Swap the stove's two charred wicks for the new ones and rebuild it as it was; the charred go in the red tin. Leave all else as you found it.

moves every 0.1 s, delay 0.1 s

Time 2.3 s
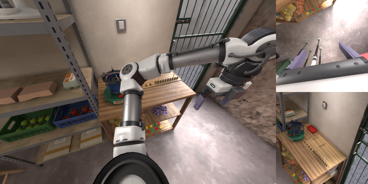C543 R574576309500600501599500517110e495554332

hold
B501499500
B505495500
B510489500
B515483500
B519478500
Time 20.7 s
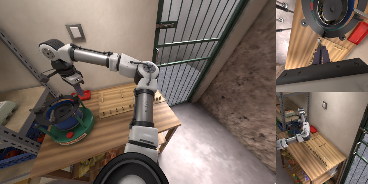C543 R422590339500600500414500552005e509553331

R510530507500482500500
R510529507500481500500
R510529506500481500500
R510529506500481500500e512518501
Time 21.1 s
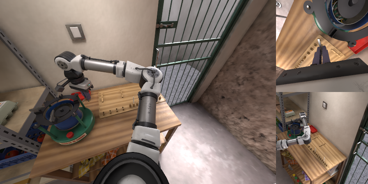C543 R426602342500600500404500527005e515560332

R510529507500481500500e512516500
R511529506500481500500
R510529506500481500500
R510531507500481499500
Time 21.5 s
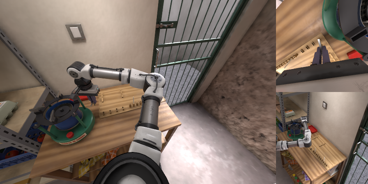C543 R430614345500600500400500500005e519568333

R510535506500482499500
R509540505500485500500e511520498
R507542504500488500500
R504534502500493500500
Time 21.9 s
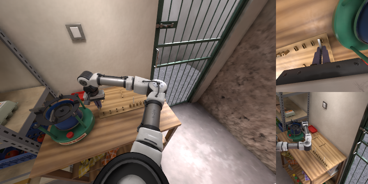C543 R434629347500600500403500475005e523577332

R501523501
R500511500
R500504500
hold
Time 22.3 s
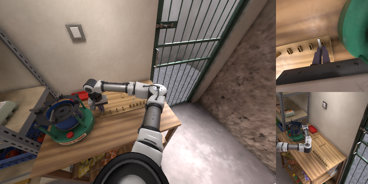C543 R435640348500600500405500469005e524582332

hold
hold
R499502499
R498504499
R498505499
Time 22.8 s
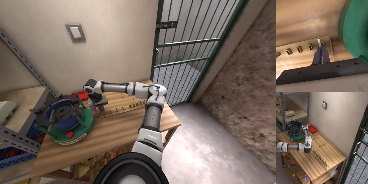C543 R435641348500600500405500469005e524583332

R499505500
R500506500
R500506500
R500506500e500500500
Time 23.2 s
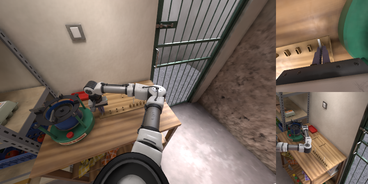C543 R435643348500600500405500469005e524584332

R500506500e500500500
R500506500e500501500
R500506500
R500505500
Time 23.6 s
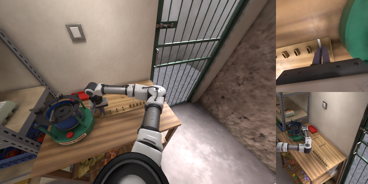C543 R435646348500600500405500469005e524584332

hold
R500500500
hold
hold
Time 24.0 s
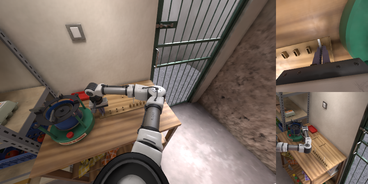C543 R435646348500600500405500469005e524585332

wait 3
R501500501500499500517
hold
hold
R500500500
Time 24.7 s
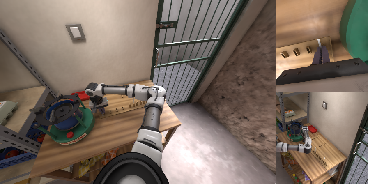C543 R435646348500600500405500468005e524585332

hold
hold
hold
hold
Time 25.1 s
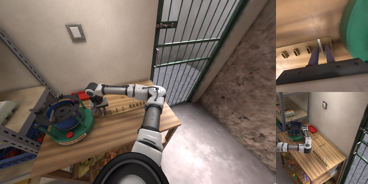C543 R435646348500600500405500468022e524585332

hold
hold
hold
R499500499
hold
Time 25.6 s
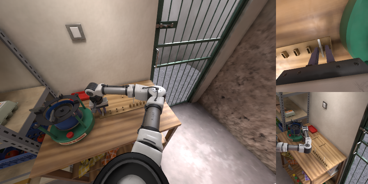C543 R435646348500600500405500468022e524585332

hold
hold
R501492500500500500518
R500482500
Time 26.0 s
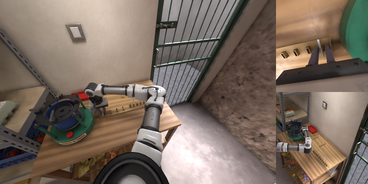C543 R435646348500600500405500468022e524585332

R500468500
R500458500
R500451501e499472500
R500448501
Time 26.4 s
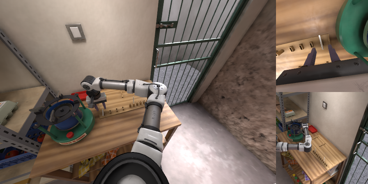C543 R435631348500600500405500468040e524580332

R500447500500501500500
R499447499
R494448496500500501500e491473499
R487451491499498501500e488464497
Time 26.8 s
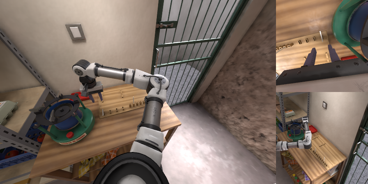C543 R435609347500600500405500469040e523568332

R475460484499497503500e482463497
R466469478499497504500e476474499
R461479475498496505500e472487502
R463486476498496504500e473494503
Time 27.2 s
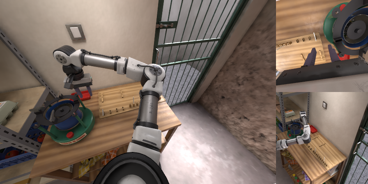C543 R424593340495600499407495465040e516555331

R471491482498497503500e479496502
R481494487499498503500e487498501
R491497494e494501501
R497499498
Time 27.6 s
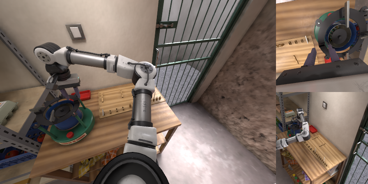C543 R413590333491600497408490461040e506553332

hold
hold
R500509501
R499518501
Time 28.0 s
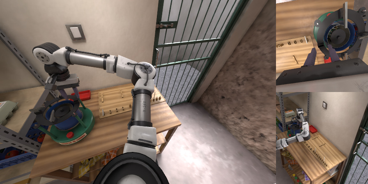C543 R413590333491599497408490461040e506554332

R499525501
R500526500e503510502
R500525500
R500520500
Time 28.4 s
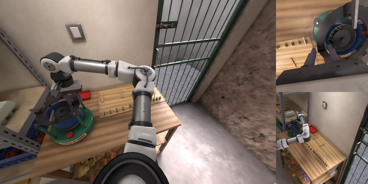C543 R412600333491600497408490461040e506558333

R500512500
hold
hold
hold
R500500501500500499460
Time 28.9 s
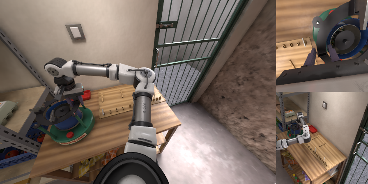C543 R412604333491600497408490461040e507561333

hold
R500500500
hold
hold
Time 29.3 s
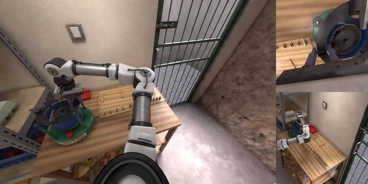C543 R412604333491600497408491461029e507560333

hold
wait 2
R500494500
R500489500
R500484499
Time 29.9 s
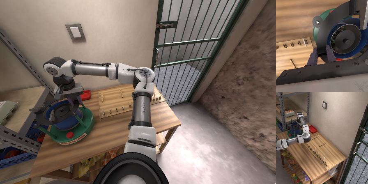C543 R413603333492600497408492461027e506560333

R500481499
R500471500499500502500e500487497
R502465503499502502500e502482495
R510470512499508502500
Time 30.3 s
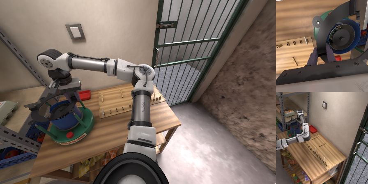C543 R413594333492600497408491461027e506556332

R521484522500515501500
R527497529500519501500
R528506531500520501500e526502496
R527510531500520501500e525503496
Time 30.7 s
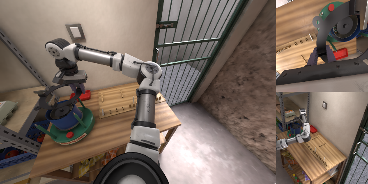C543 R421589343491600499402491482027e512553331

R527510530500519502500e523503496
R528510530500519502500
R529510530500520501500
R528510530500520501500
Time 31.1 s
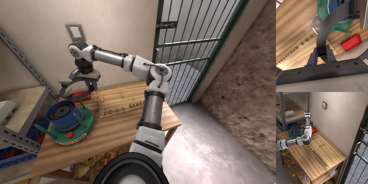C543 R433594356491600501401491511027e521554329

R528510530501519501500e516504496
R528511530501519501500e515501495
R528512530501520501500
R528519530501520501500
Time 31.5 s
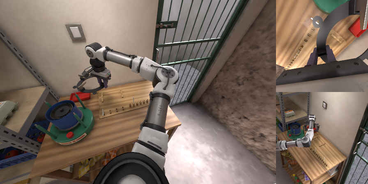C543 R444599368492600503408491538027e528556327

R527526530501519501500
R524537526500517501500e510516500
R520545521501514501500e510519500
R513552513501508501500e508523501
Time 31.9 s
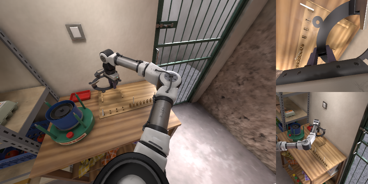C543 R455612380494600505422492562027e533561327

R507555507501504501500
R502556502
R500554500e503526501
R499546499
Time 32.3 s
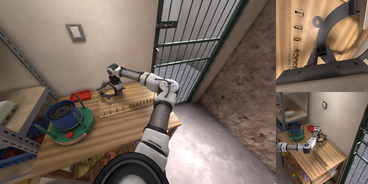C543 R457635383494600505426492566027e535572328

R499536499
R500523500
R500513500
hold
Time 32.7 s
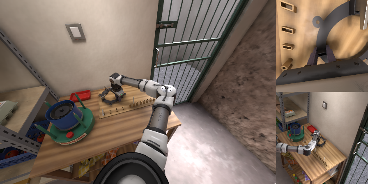C543 R457649383494600506426492566027e534580328

hold
hold
hold
R500499500502500501500
R500500500501500500510
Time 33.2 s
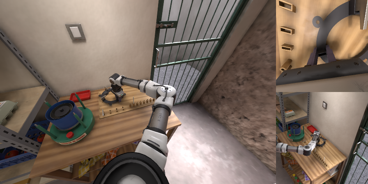C543 R457650383494600506426492566027e534581328

hold
hold
hold
hold
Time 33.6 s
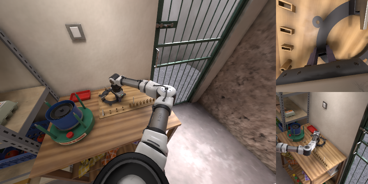C543 R457650383494600506426491566032e534581328

hold
hold
hold
R500491500
R500479500
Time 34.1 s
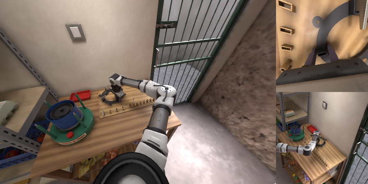C543 R457650383494600506426491566037e535581328

R499464499e500480500
R497455497e500474499
R494448494500501500500e498471499
R491447489500502500500e498474498
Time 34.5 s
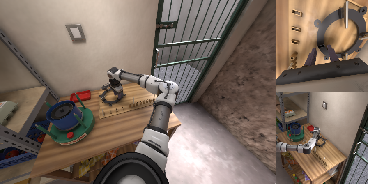C543 R457635382494600507426491566037e535574328

R486447483500503500500e494472499
R481452477499504500500e492473499
R476459471499505499500
R473466465498506499500
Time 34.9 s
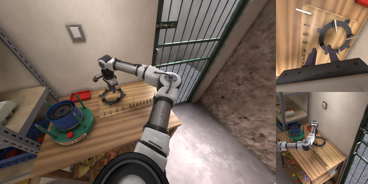C543 R450613374494600507429491570037e533563327

R469474461498507499500
R467480459499507500500e481482502
R465487457499507500500e479483502
R465492456498507500500e476486503
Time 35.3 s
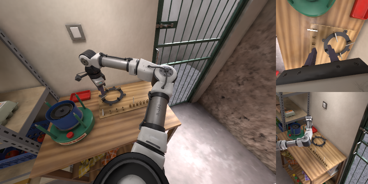C543 R438603358496600506436493576037e527555328

R465496455498508499500e473490504
R465497455498508499500e470490504
R464497455498507500500e468490503
R464497455499507500500e466493503
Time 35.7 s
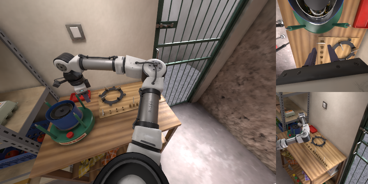C543 R423601339498600503445496583037e516549329

R464498455499508499500e462505506
R465498455498508499500
R466498457498507500500
R469497461499506500500
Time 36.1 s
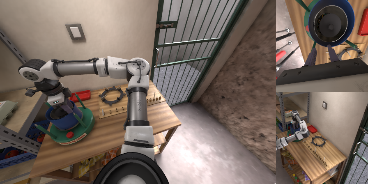C543 R409600320500600501454499589037e500549330

R476498470499505500500
R484499480499504500500
R493499491
R498499497
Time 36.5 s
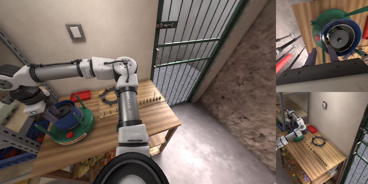C543 R400599309501600501460500592037e488547329

hold
hold
R500502500500500500477
R499504501
R499506501e500500500
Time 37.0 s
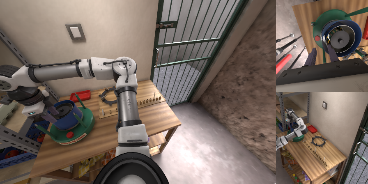C543 R400600308500600501460500592037e487547329

R500506501
R500505500
R500505500
R500507500
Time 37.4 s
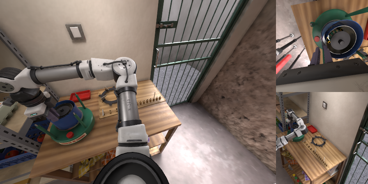C543 R399602309500600501460500592014e487548330

R500508501
R500511501
R500513500
R500509500
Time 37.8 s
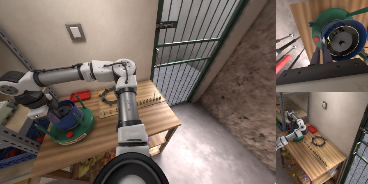C543 R399606309500600501460500592014e487550330

R500504500
hold
hold
R500501500500500500486
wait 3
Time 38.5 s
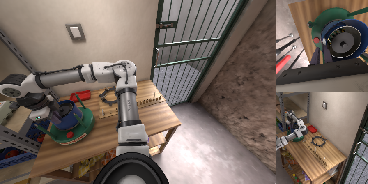C543 R399607309500600501460499592014e487551331

hold
hold
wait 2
R500492500
R500481500e500488496
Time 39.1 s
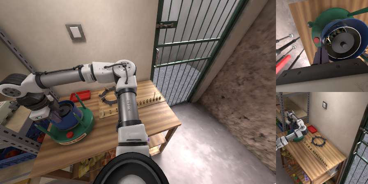C543 R399607309500600501460500592002e487551331

R500465500e501482494
R500454500e501479492
R502447502e501478491
R505445504e503477490
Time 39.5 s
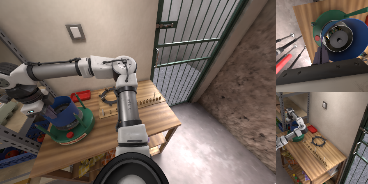C543 R400595309500600500460500592002e487545329

R512447509e509479491
R520453514e516483493
R530465521e527489496
R538478527e535496499
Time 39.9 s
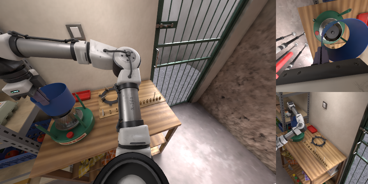C543 R404573312500600500460500592002e491537325

R543493531e541505502
R545504532e543511503
R544513531e543515502
R543517531e542517500
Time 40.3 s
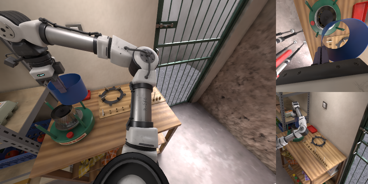C543 R421569324500600500460500592002e507538325

R543519531e541517498
R543519530501500500500
R543518530
R543518530
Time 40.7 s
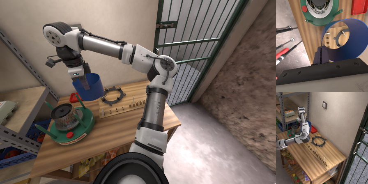C543 R439577337500600501460499592002e524546325

R543518531501500499500e535507487
R543519530e533498483
R543518530e531503484
R543518530e527512488
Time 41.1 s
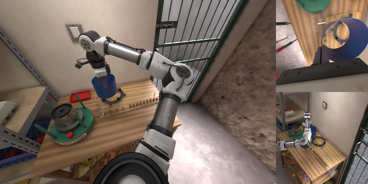C543 R457585350500600501460499592002e539550321

R543519531e524516490
R543519531501500500500e522516490
R542518530e520506487
R543518530e517498486
